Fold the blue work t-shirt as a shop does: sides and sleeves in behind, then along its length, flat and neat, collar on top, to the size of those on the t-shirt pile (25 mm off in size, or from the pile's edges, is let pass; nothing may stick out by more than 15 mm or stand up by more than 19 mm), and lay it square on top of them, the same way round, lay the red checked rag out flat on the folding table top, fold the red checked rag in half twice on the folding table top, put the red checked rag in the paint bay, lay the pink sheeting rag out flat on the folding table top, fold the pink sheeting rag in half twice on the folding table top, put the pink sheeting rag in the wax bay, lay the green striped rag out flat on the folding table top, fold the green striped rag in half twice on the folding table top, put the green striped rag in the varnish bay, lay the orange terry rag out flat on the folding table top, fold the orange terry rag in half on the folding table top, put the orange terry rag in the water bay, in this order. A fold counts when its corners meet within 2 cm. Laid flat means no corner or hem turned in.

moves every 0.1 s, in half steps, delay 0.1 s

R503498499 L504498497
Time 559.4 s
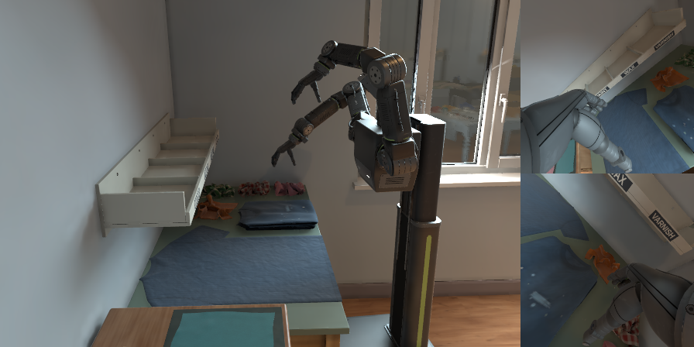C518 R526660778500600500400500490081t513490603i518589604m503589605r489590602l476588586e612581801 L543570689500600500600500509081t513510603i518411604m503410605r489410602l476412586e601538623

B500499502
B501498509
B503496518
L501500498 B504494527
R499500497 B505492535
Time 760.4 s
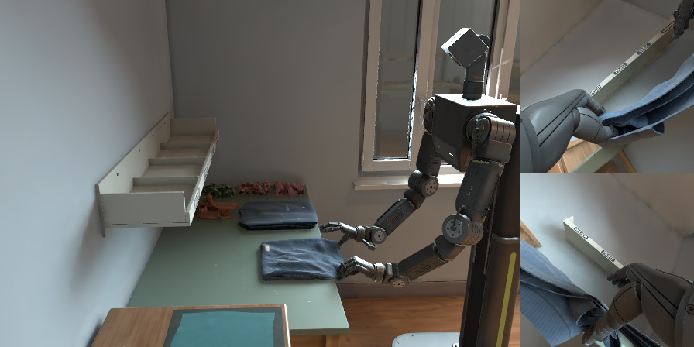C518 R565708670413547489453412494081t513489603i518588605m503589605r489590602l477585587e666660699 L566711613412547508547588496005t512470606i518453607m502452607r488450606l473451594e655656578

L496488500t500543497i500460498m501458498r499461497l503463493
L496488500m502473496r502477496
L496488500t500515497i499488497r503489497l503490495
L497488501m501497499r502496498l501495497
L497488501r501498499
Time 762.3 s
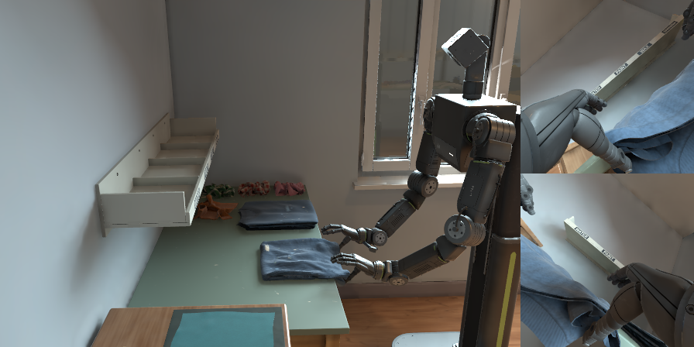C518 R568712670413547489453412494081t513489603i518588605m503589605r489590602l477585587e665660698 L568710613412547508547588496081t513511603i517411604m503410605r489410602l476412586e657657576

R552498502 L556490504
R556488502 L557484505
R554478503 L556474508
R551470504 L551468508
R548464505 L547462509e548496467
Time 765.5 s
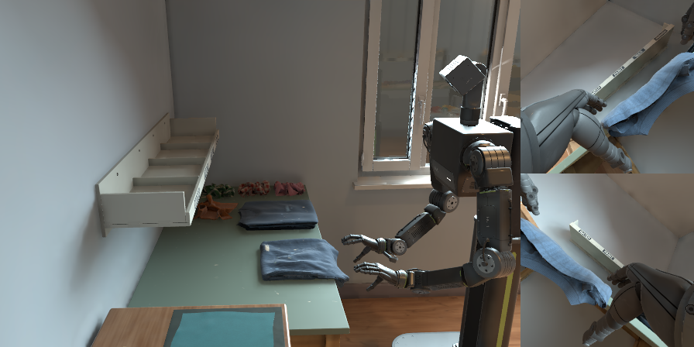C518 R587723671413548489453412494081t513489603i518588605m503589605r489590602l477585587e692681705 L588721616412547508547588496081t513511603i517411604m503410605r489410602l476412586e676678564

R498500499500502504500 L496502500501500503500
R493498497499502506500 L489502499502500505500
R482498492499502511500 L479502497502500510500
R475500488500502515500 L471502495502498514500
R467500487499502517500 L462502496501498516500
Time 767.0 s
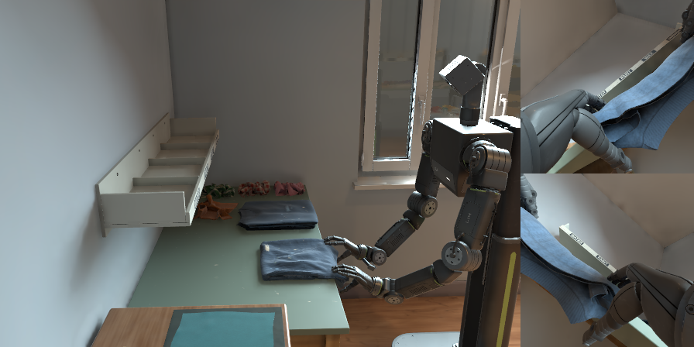C518 R564722668405531491469405496081t513489603i518588605m503589605r489590602l477585587e664682697 L563721615405532508532595498081t513511603i517411604m503410605r489410602l476412586e655678578

R463496498499500502500 L458496500499498502500
R472496498 L469496501
R480498500 L478496501
R489498499 L487496500
R496498500
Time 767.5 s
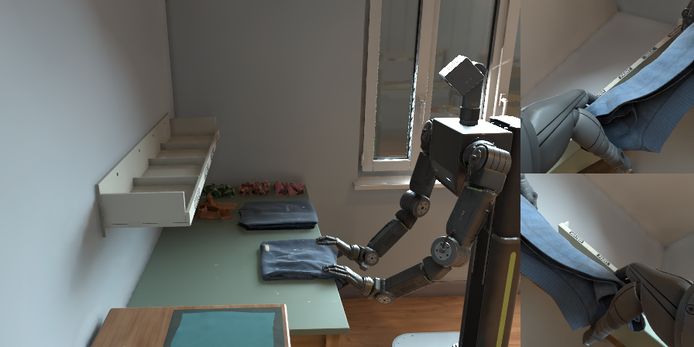C518 R558721668405530491470405496081t513489603i518588605m503589605r489590602l477585587e657681695 L557720615405531507531595498081t513511603i517411604m503410605r489410602l476412586e649677582

hold
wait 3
R500496500 L503496499
R503490499 L503492499
R503486499 L504486500
R504482500 L506482501
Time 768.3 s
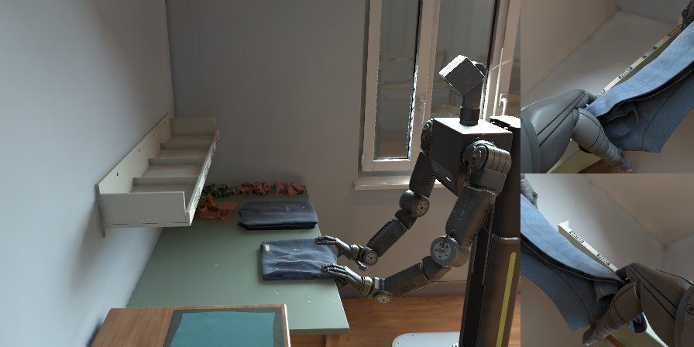C518 R558720668405531491470405496081t513489603i518588605m503589605r489590602l477585587e658681695 L556719615405531507531595498081t513511603i517411604m503410605r489410602l476412586e649677581

R506480501500500500500 L509480500
R508480502 L509478500
R511478501 L511478501500500500500
R511478501499498497500 L513478500
R512480499 L518480500
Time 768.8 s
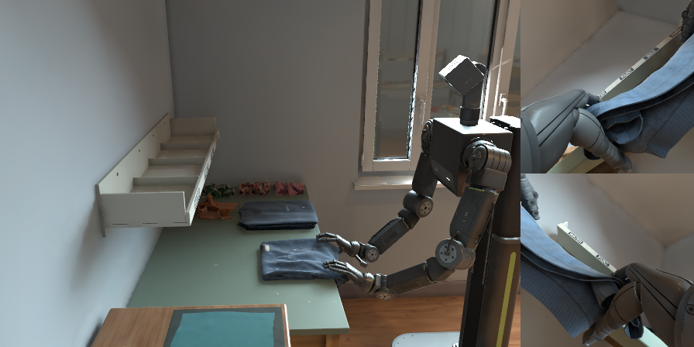C518 R559717668405531491469405496081t513489603i518588605m503589605r489590602l477585587e664682697 L558716615405531507531595498081t513511603i517411604m503410605r489410602l476412586e653677576

R513480500 L520482500499500497500
R515482500501500498500 L520484500
R517484501500500496500 L520486500500500496500
R517484501 L518486500500500496500
R515482500500500496500 L517484501500500496500
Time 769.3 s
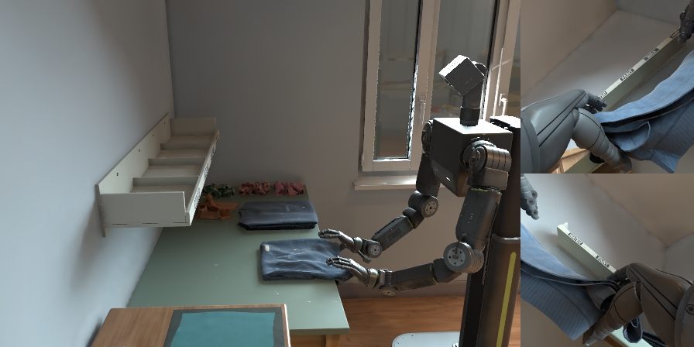C518 R562713668406534490467406496081t513489603i518588605m503589605r489590602l477585587e670683699 L561713615406534507534594498081t513511603i517411604m503410605r489410602l476412586e657678571

R513480500501500494500 L513482501500500496500
R511478501501500494500 L511480501499500493500
R509476500501500494500 L509478500499500493500
R506478501501500494500 L507478499499500493500
R506480501501500494500 L504478500500502496500e517500488
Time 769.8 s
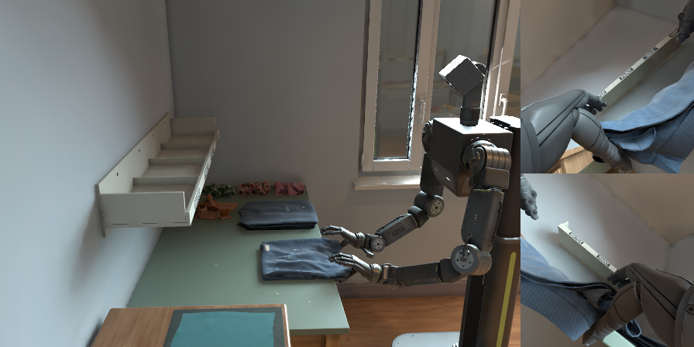C518 R564709668408538490462407495081t513489603i518588605m503589605r489590602l477585587e676683699 L564709615408538506538592498081t513511603i517411604m503410605r489410602l476412586e661677567

R504486500501500494500 L502484501500502496500
R504488502 L502488501500500496500
R502492501 L500492500
hold
hold
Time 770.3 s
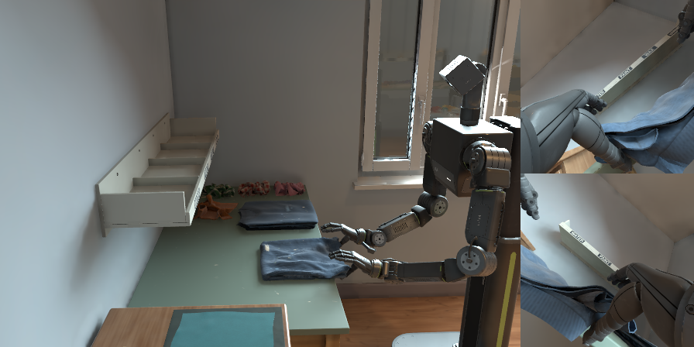C518 R565707668409541491459409495081t513489603i518588605m503589605r489590602l477585587e678683699 L564707615409541506541591497081t513511603i517411604m503410605r489410602l476412586e663677566

hold
hold
R504502502t500510502i500495501m500495500r500495500l500495503 L504502502t500490501i500505501m500506500r500505500l500503502
R504506502i500495501 L506504501
R506508501i500496500m500495500r500495500 L506508501t500491501i500505501r500505500l500504502
R506508501t500504500i500500499m500495500r500495500l500497501 L506508501t500493500i500506500m500506500r500505500l500504502
